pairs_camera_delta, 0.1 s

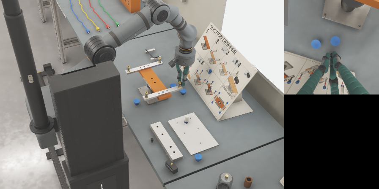R 206 -66 1921, 0 74 67, -99 -8 8, 12. Base. Camera 1273, 0 -74 -67

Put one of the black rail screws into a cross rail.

position x=-1 y=-14 z=-13 rotation rx=+0.0 ry=-1.5 rz=-1.3 grip=-12
